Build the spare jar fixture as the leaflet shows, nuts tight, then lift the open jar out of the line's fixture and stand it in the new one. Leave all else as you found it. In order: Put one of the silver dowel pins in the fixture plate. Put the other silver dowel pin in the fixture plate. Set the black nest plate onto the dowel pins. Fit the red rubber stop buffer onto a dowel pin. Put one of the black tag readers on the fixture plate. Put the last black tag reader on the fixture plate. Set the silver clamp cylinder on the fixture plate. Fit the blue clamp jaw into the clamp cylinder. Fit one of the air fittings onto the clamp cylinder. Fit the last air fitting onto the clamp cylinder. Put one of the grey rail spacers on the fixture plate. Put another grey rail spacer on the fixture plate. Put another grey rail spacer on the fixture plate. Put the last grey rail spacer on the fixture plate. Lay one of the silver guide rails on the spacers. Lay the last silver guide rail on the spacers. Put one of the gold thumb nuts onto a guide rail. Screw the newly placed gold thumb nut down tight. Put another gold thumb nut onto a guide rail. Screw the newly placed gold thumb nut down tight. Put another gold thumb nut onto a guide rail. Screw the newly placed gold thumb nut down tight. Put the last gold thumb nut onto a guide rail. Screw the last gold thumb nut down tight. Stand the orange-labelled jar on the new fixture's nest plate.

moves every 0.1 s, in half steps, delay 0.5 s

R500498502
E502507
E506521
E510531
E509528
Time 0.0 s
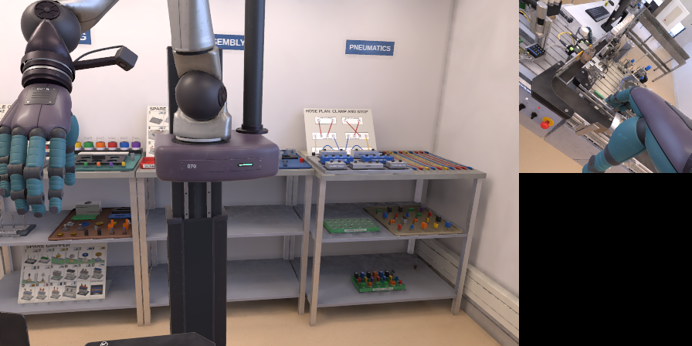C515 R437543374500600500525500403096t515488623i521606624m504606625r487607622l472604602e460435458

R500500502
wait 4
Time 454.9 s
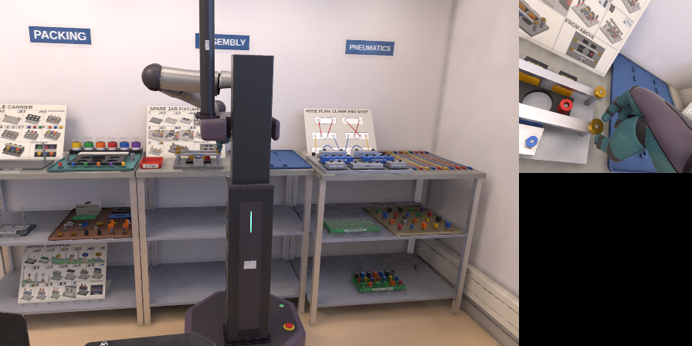C515 R454599726500600500513500599023t515521625i515573626m506544573r490541562l479539556e401512636

hold
R498500498500476500500t500501500i500499500
R496502497500454500500t500506499i500494499m500500499r500500499l500500499
R498506500500434500500t500501500i500498500m500500501r500499500l500499500
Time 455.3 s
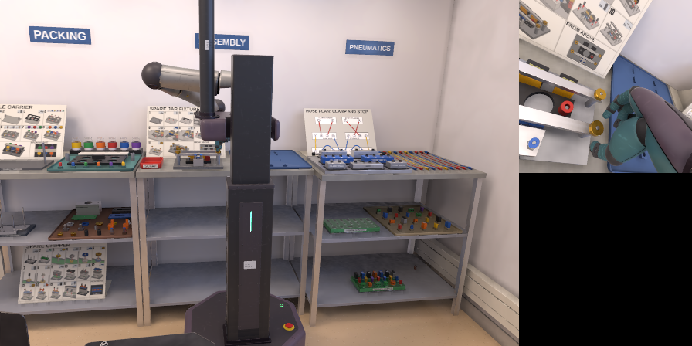C515 R453598726500600500513500599024t515520625i515574626m506544574r490540566l479539559e401511636

R500510500502428500500m500500501l500499500
R502512500502424502500m500500501l500500501
R504512499502426502500l500501500
R504510499500446502500r500501500
Rt500506500i499495500
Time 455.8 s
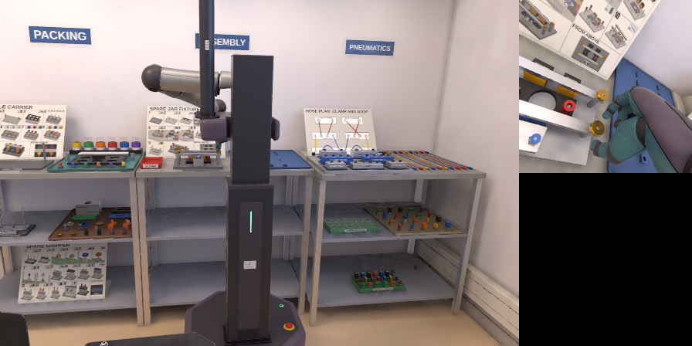C515 R453598726500600500499500600019t515523624i515571625m506544573r490540566l479539559e401520637

R502504498
Ri500494500
Rt500505500i500494500
Rt500505500i500498500
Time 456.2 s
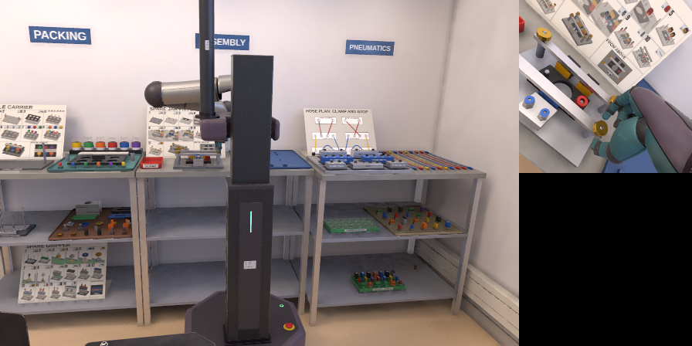C515 R452600726500600500460500592021t515521625i515572626m506544574r490540566l478539560e402534647

Rt500505500
Rt500500499i501495499
R502500498t501514495i503480494m500500498r500500499l500500499
Rt503529488i506466486m500500497r500500497l501500497
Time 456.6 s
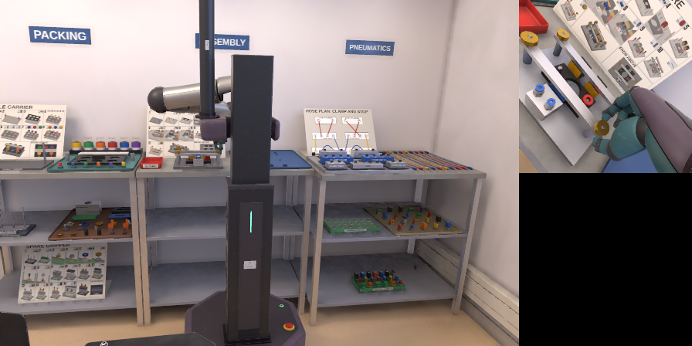C515 R452601726500600500452500588013t515527625i515568626m506544574r490540566l478539560e403535649

Rt505539481i508458478m500500497
Rm500500497r500500497l501501497
Rm500500497r500500497l501500498
R502500498m500500497l500500498
Rm500500497r500500497l500500498
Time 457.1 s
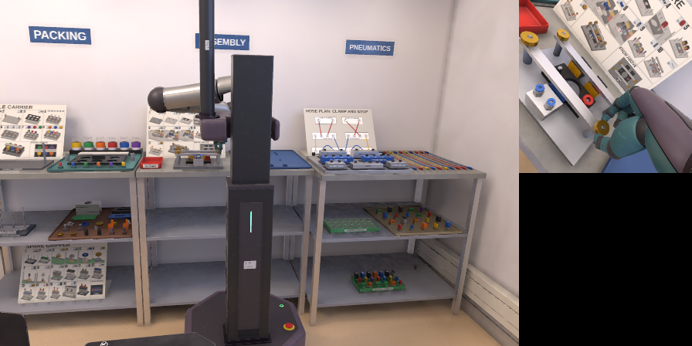C515 R452601726500600500452500588009t515531624i515565626m506544573r490540565l478539559e403535649

hold
Rm500500497r500501497l500501498
hold
Rm500500497r500501498l500501498
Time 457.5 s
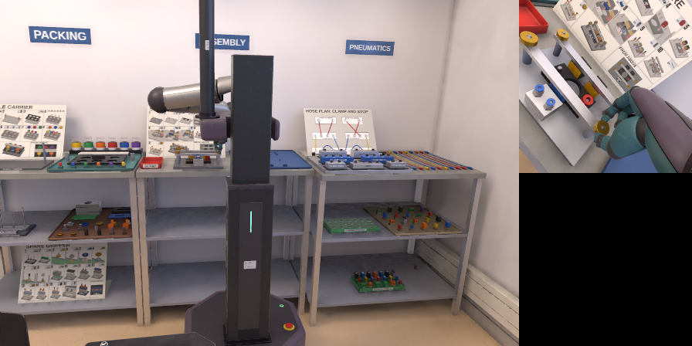C515 R452601726500600500453500588007t515532624i515565626m506544569r490540561l479540555e403535649

hold
hold
R502500498500510500500m500501499r500501499l500501499
R503500496500522500500
R503500496500532500500
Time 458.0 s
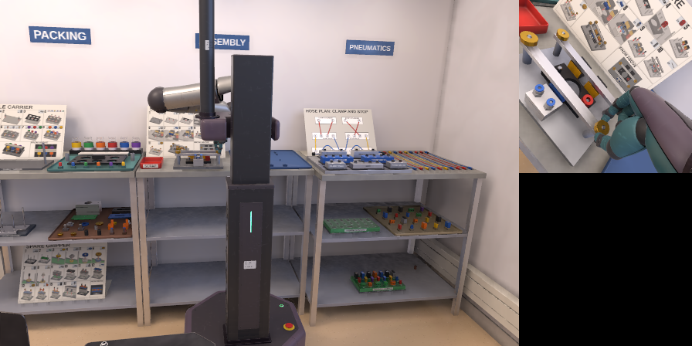C515 R452601726500600500453500588007t515532624i515565626m506544564r490541557l478541552e403535649

R500500498500536500500
R502500498500538500500
R502500498500536500500
R502500498500526498500t510537481r499501499
R502500498500516498500
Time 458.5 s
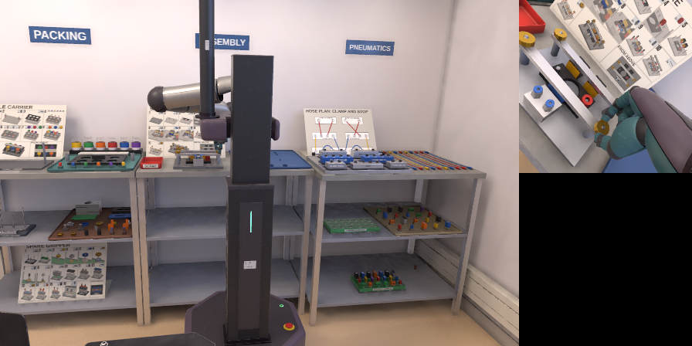C515 R452601726499600500458500591008t514532624i516565626m507545563r490542556l478542551e402533646

hold
hold
R504500499t513537481
hold
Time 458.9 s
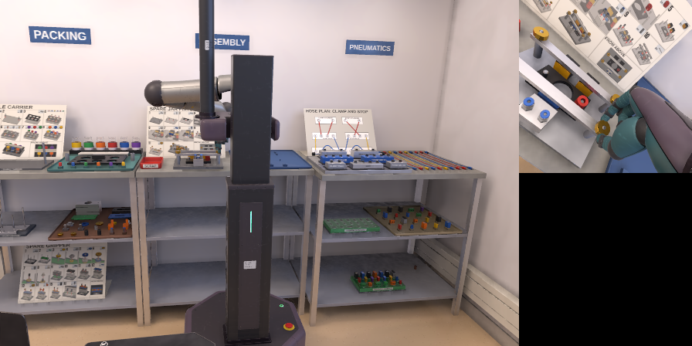C515 R452601726499600500477500597007t510532623i516565626m507545563r490542556l478542551e401527641

R504500499500502500500
R504500499500512500500
R504500499500524500500t514537481i507460479e499478480
R504500499500532500500
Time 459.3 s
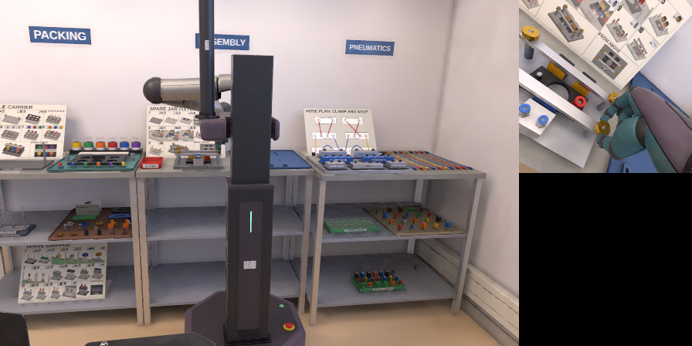C515 R452601726500600500481500598007t510532623i517565626m507545563r490543556l478542551e401526640

R504500499500536500500
R504500499500528500500t515538480
hold
R502498498500500500500
hold
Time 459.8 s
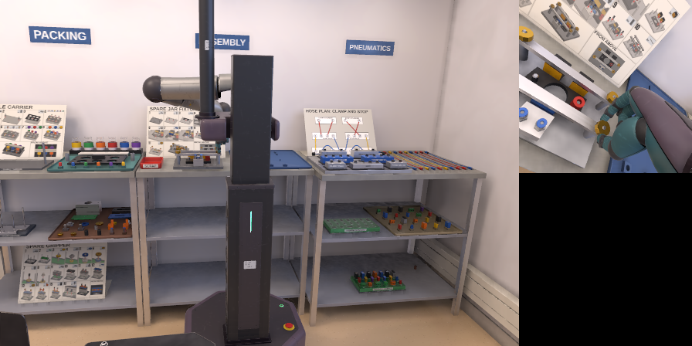C515 R452601726499600500490500600008t511532623i516565626m507545563r490543556l478542551e401523638

hold
Rt516538480
hold
hold
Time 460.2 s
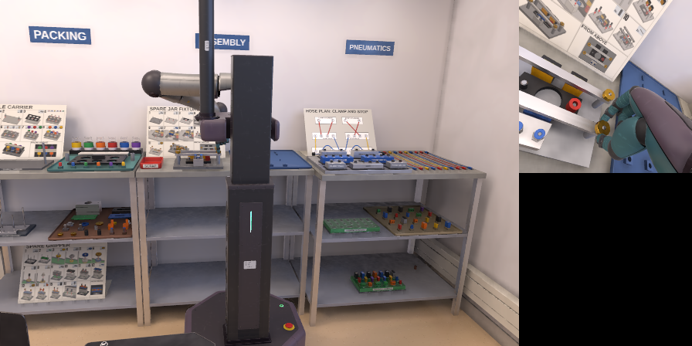C515 R452601726499600500501500600008t511532623i516565626m507545563r490543556l478542551e401519637

R502500498500508500500
R502500498500518500500
R502500498500522500500t516539479i508461479
R502500498500520500500
R502498498500500500500
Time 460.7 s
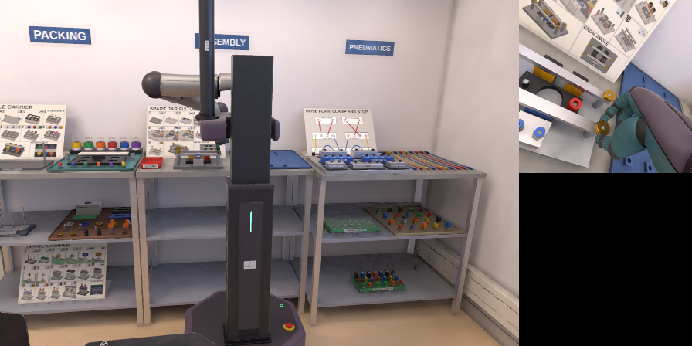C515 R452601726499600500498500600008t512532624i516565626m507545563r490543556l478542551e401520637

hold
hold
hold
hold
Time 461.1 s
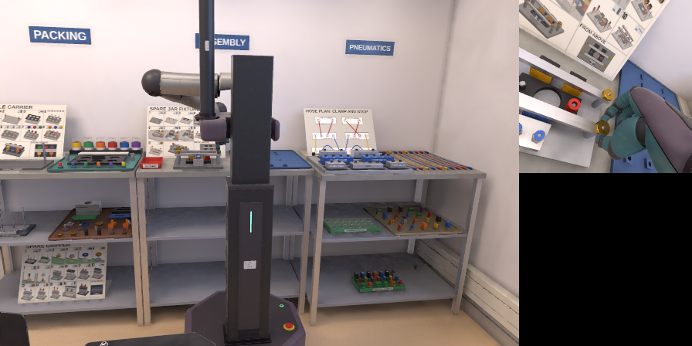C515 R452601726499600501506499600008t512532624i516565626m507545563r490543556l478542551e401516636

Rt516538480i508463481
Rt509519494i503481494
Rt499500500i500501500
Rt500498500i500502500
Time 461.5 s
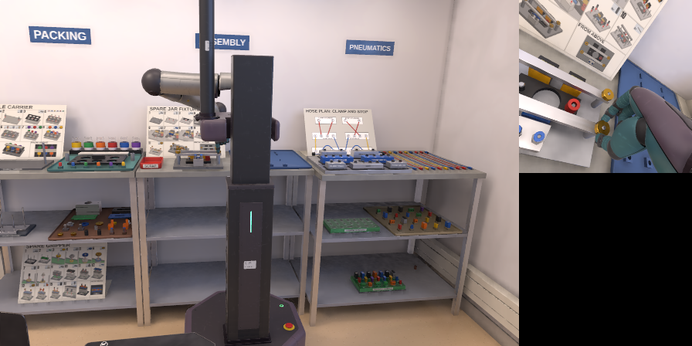C515 R452601726499600500504500600008t513532624i515565626m507545563r490543556l478542551e401518636

Rt500496500i499504500
Rt502490500i500508500m500499503r500499502l500499502
Rt502490500i499508499m500499507r500499504l500499503
Rt502494500i500503499m500498507r501497505l501498506
Rt501499500i500499500m500500506r500499506l501499503
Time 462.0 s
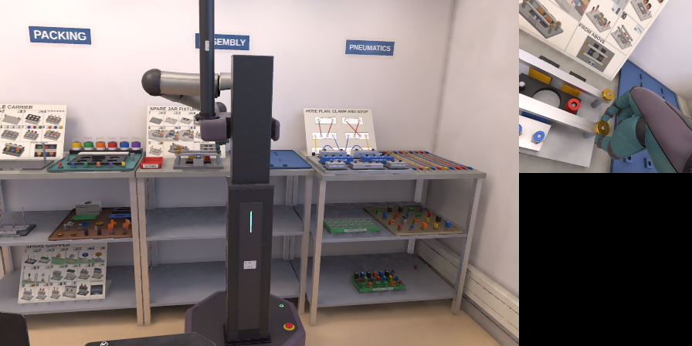C515 R452601726499600500504500600011t512530624i516567626m507545563r490543556l478542551e401518636

R502498500m500500504l501498503
Rt500501500m500501503r500500504l501499503
R502488500i500499500r500500502
R502476498r500500502l500500502
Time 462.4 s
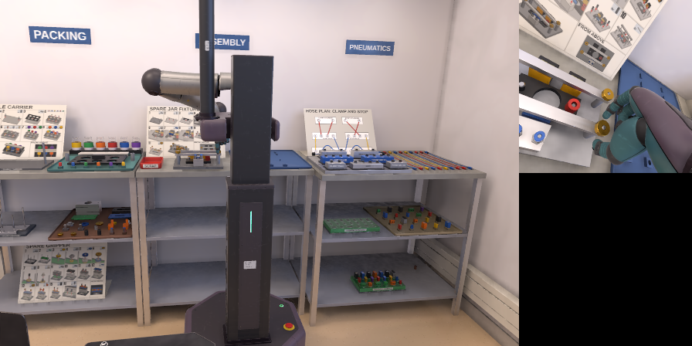C515 R452601726499600500504500600024t514520624i515575625m507543569r490541560l478541554e401517636

R510448502m500500501
R519416505
R542390515
R573376528
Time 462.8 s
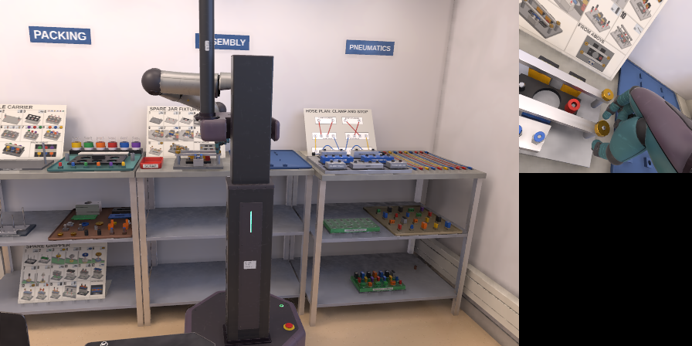C515 R452600726499600500504500600022t515521624i515573626m507544573r490540565l479539558e401517636

R601376538500502500500
R620378545
R630382549
R634384549e554428634
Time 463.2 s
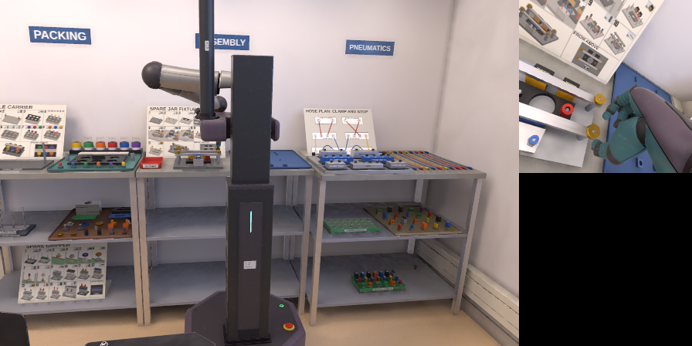C515 R454589727499600501504499600022t515521624i515573626m507544574r490540566l478539559e402507638

R628390546498502500500e561434625
R621398541e564442609
R600416534
R575438524
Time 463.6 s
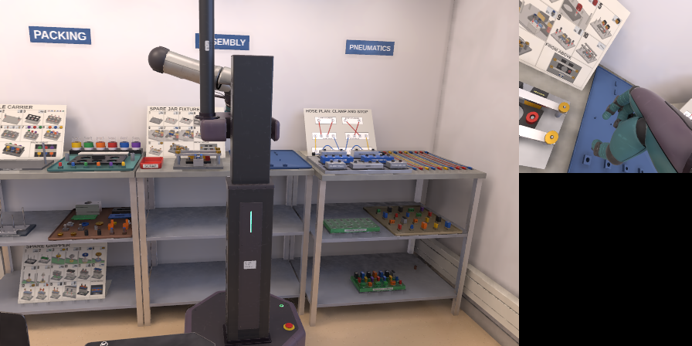C515 R471570734499600501505499600022t515521624i515573626m507544574r490540566l478539559e406493655

R546460513
R525478506
hold
hold
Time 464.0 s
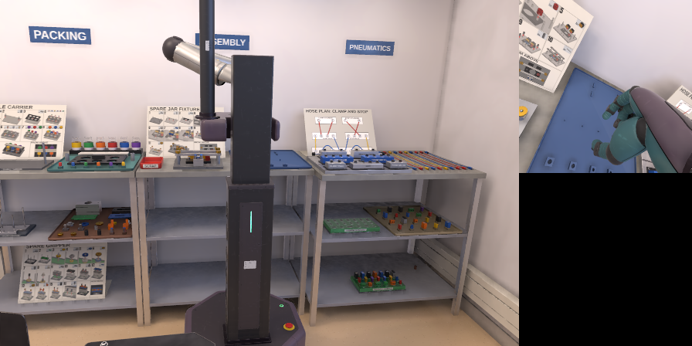C515 R490554741499600500506500600022t515521624i515573626m507544574r490540566l478539559e416484674

hold
hold
Rt500499500i500502500m500500501
Rt500491502i501511502m499501513
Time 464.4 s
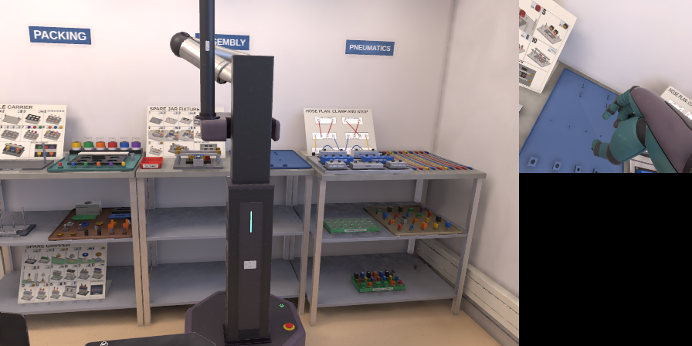C515 R495549743500600500506500600022t515521624i515573626m507544574r490540566l478539559e420480678

Rt500480501i502521501m498516536
Rt500472499i504525499m498542546
Rt500476497i507521497m499558534
Ri506512497m502545514
Rm502524502
hold
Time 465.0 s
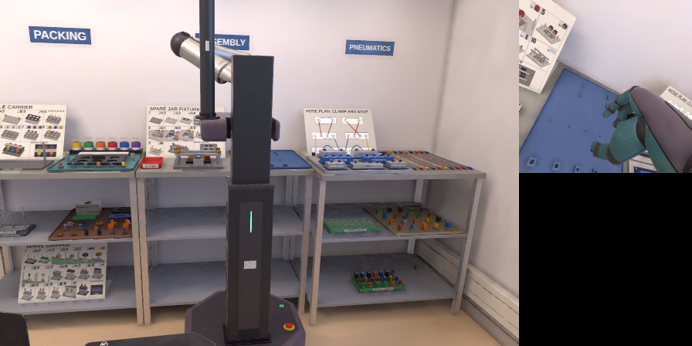C515 R495549743500600500506500600038t515512626i516585627m505545591r490540566l478539559e420480678

Ri501501500
hold
hold
hold
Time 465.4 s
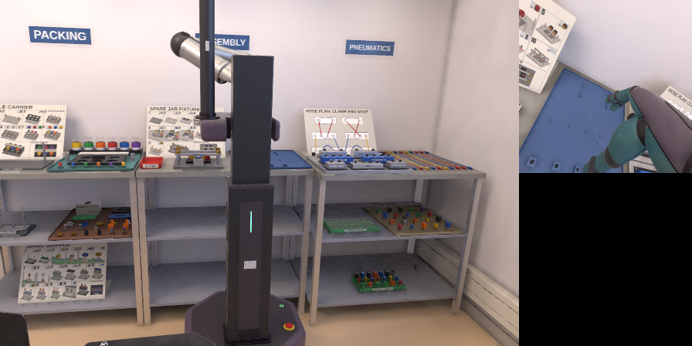C515 R495549743500600500506500600096t515488623i523605624m506603626r490540566l478539559e420480678

B500500499
B497500494
B494499484
B490499474
B486499465
B482498456
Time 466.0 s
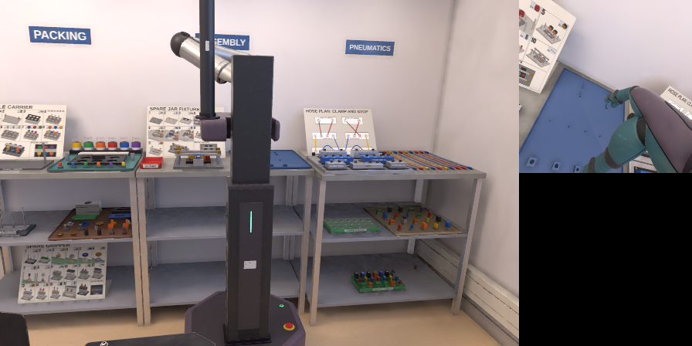C515 R495549743500600500506500600096t515488623i524606624m506606626r490540566l478539559e420480678

B479498447
B476498440
B473498434
B471498429
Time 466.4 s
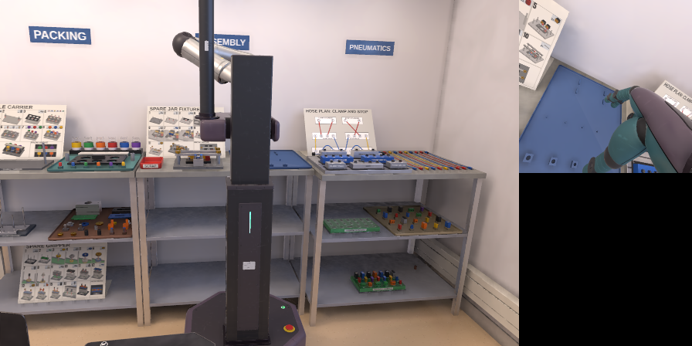C515 R503549740500600500511500599096t515488623i524606624m506606626r490540566l478539559e425480679

B470499424
B469499421
B468498420
B468498420
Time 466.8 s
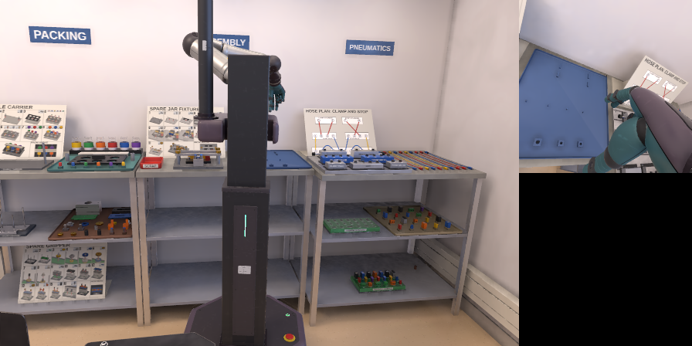C515 R523549727500600500528500596096t515488623i524606624m506606626r490540566l478539559e437480680

B468498420
B469498422
B470498425
B472499430
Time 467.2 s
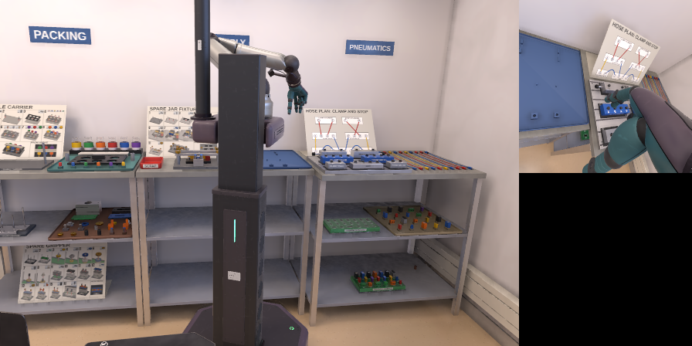C515 R548549704500600500549500587096t515488623i524606624m506606626r490540566l478539559e453480678

B474499436
B477498443
B480498450
B484499458
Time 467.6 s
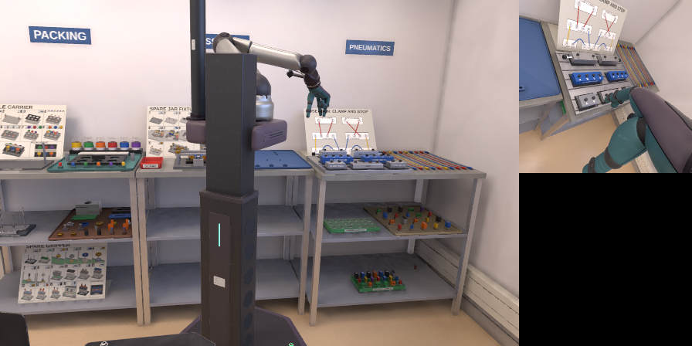C515 R567549674499600500568500573096t515488623i524606624m506606626r490540566l478539559e469480671

B487499467
B491499477
B495499487
B498499494
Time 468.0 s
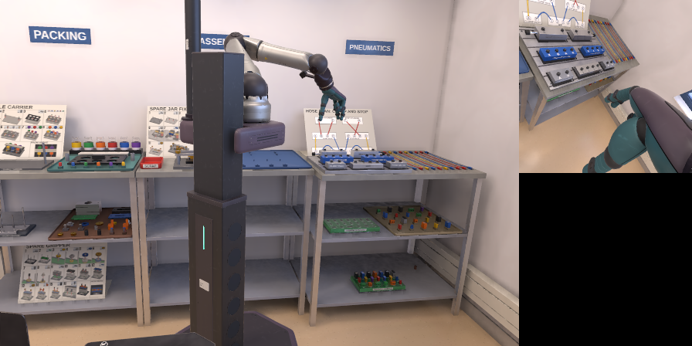C515 R576549648500600500581500559096t515488623i524606624m506606626r490540566l478539559e479480665

B499497493
B497494484
B495491474
B493488464
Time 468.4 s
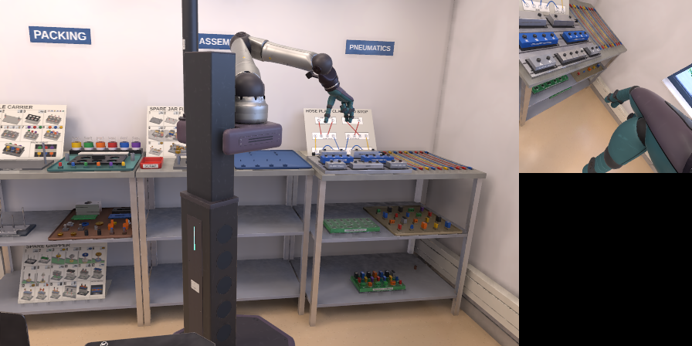C515 R579549636500600500586500551096t515488623i524606624m506606626r490540566l478539559e483480661

B491485456
B490482448
B488479440
B487477434
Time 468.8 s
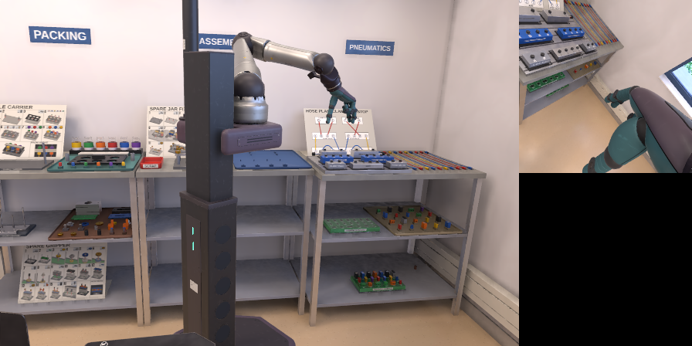C515 R582549630500600500588500548096t515488623i524606624m506606626r490540566l478539559e488480658

B486476429
B485475424
B484474421
B483473420
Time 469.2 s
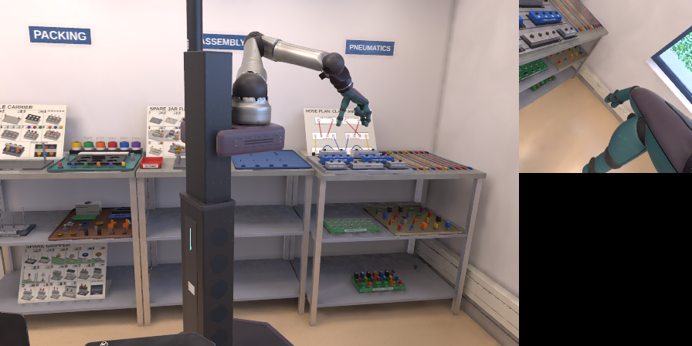C515 R590549607500600500594500535096t515488623i524606624m506606626r490540566l478539559e503480648

B483472419
B484473419
B484474421
B485475425
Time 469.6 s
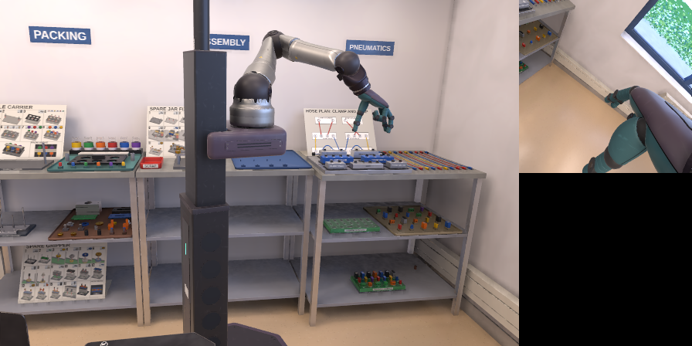C515 R597549570500600500599500514096t515488623i524606624m506606626r490540566l478539559e521480628

B486476429
B487477434
B488479440
B490482448
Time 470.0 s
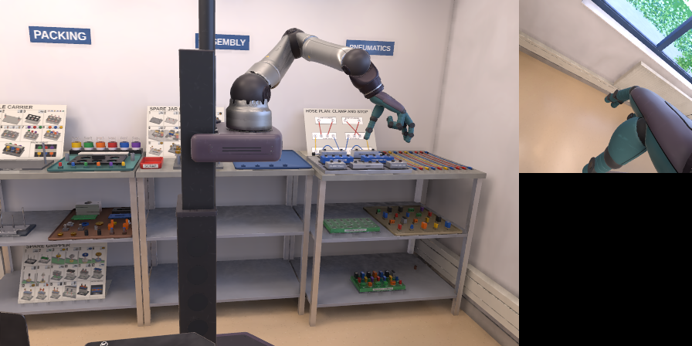C515 R595549528500600500599500489096t515488623i524606624m506606626r490540566l478539559e535480603

B491485456
B493488464
B495491473
B497494483
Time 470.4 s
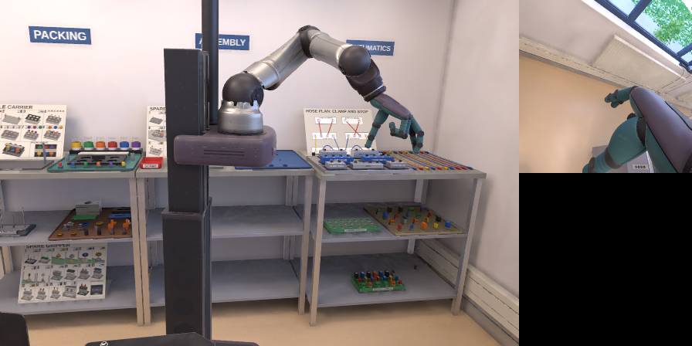C515 R585549493500600501595500469096t515488623i524606624m506606626r490540566l478539559e541480580

B499497493
B501498495
B503496488
B504493477
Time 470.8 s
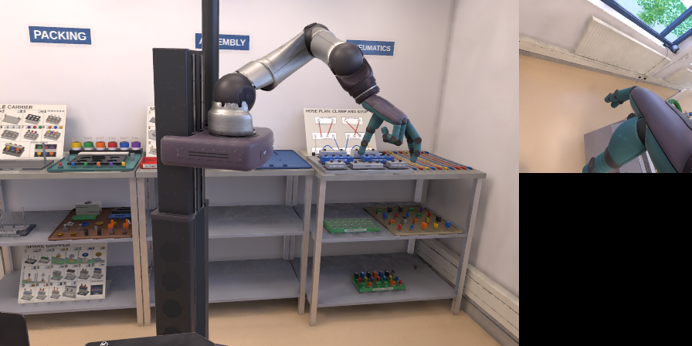C515 R575549473500600501590500457096t515488623i524606624m506606626r490540566l478539559e543480567

B506489468
B507485459
B509482450
B510479442
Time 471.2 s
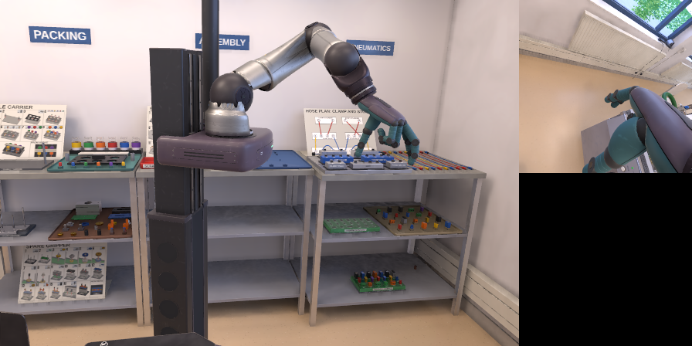C515 R573549469500600500589500455096t515488623i524606624m506606626r490540566l478539559e544480563

B511477436
B512475431
B512474426
B513473423
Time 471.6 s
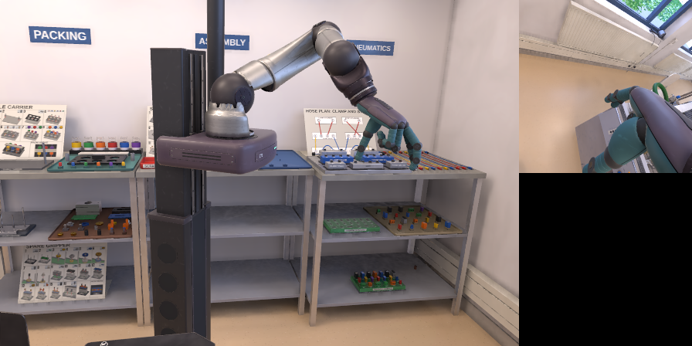C515 R568549452500600500584500445096t515488623i524606624m506606626r490540566l478539559e550480547

B513472420
B513471419
B513471419
B514471421
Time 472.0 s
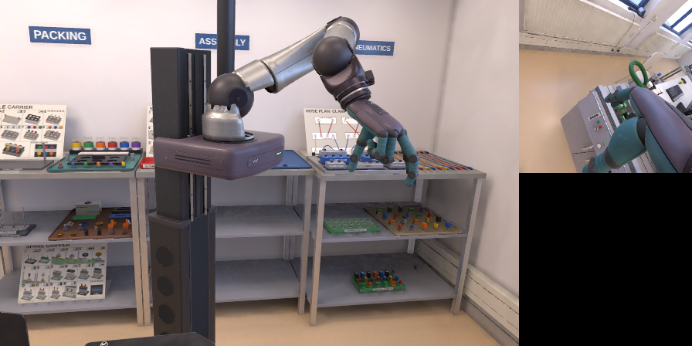C515 R554549423500600500571500430096t515488623i524606624m506606626r490540566l478539559e555480518

B513472424
B512474428
B511477433
B510479439
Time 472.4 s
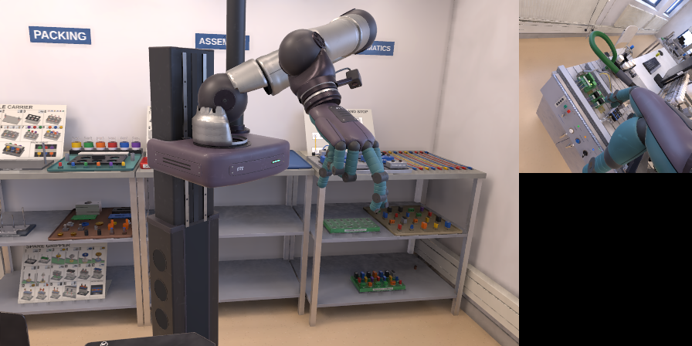C515 R530549391500600501552500415096t515488623i524606624m506606626r490540566l478539559e554480483

B509481445
B508483453
B507487462
B506490472
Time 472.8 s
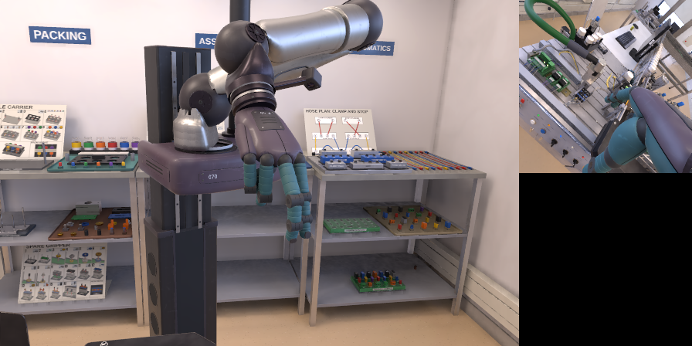C515 R501549367500600501532500405096t515488623i524606624m506606626r490540566l478539559e545480453

B504493481
B502497491
hold
hold
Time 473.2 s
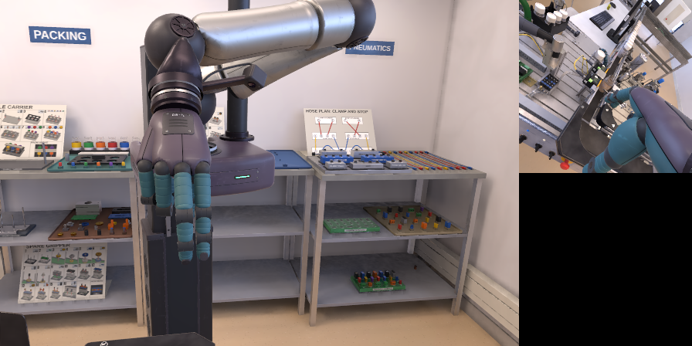C515 R478549356500600500516500401096t515488623i524606624m506606626r490540566l478539559e536480434

hold
hold
hold
hold
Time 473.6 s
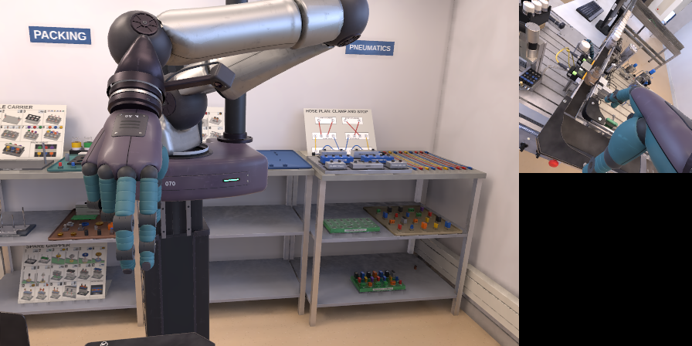C515 R470549352500600500512500401096t515488623i524606624m506606626r490540566l478539559e533480430

hold
hold
hold
hold
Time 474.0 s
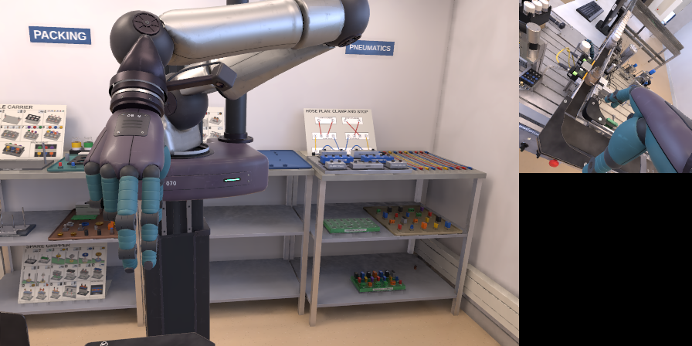C515 R471549353500600500512500401096t515488623i524606624m506606626r490540566l478539559e534480430

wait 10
R500502487t500508501i500494501m500496499
R507504468t500517501i500485501m500489499
R516510434t500516501i500486501m500489500
R525514403500498500500t500512500i500488500m500487500e493526447
R532518369i500495500m500489500e489538428
R537522348i500496500m500495500e484548416
R542526335498496499500t500503500i500499500e475552407
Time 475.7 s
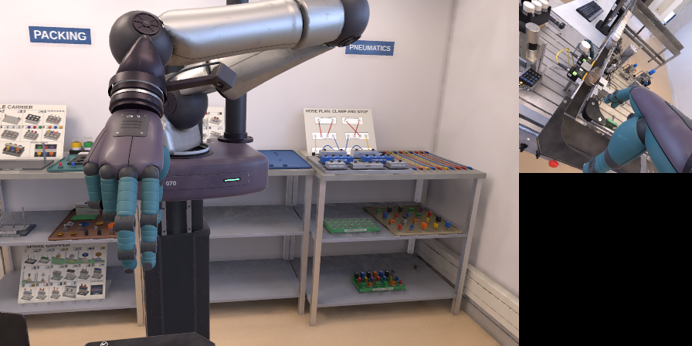C515 R471549351500600500512500401088t515496624i524598625m506601625r490540566l478539559e533481429

R543530331t500501500i500498500m500498500e467554404
R545538331i500499500m500498500e462562402
R543550337498498499500e456568405
R538568359498498499500e458574414
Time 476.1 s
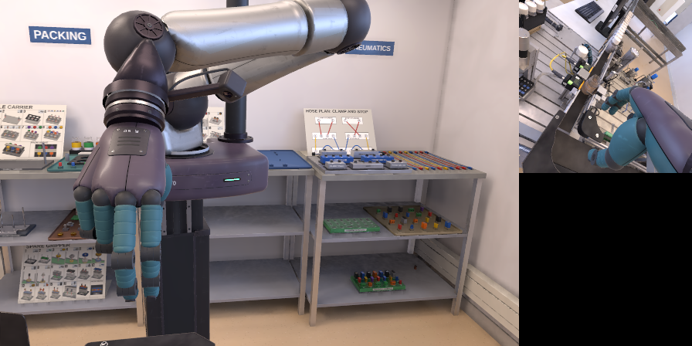C515 R476552332500600501513501401064t515508624i524587626m506587625r490540566l478539559e532486419

R531582386e461572428
R519578426496498499500e474562451
R509564461
R503540486
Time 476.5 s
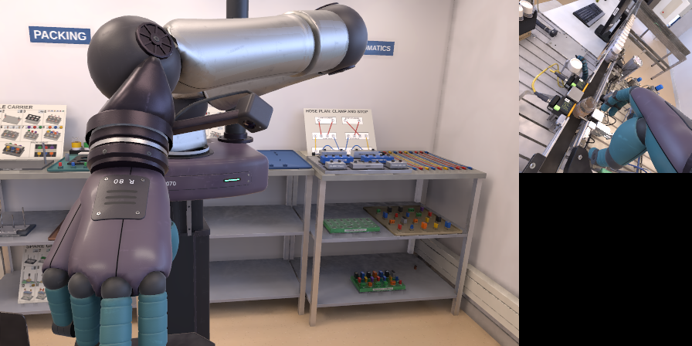C515 R483557306500600501514501401061t515509624i524585626m506586625r490540566l478539559e526495403

hold
hold
hold
hold
